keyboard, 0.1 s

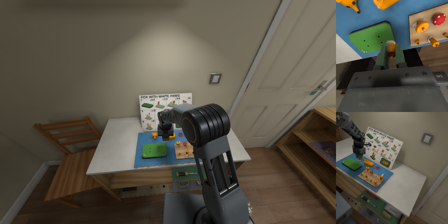R -14 619 451, 0 100 0, 100 0 -1, 18. Base. Camera 761, 0 66 75, 100 0 0

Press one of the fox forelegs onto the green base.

> a25 f4 s3 q1 x18
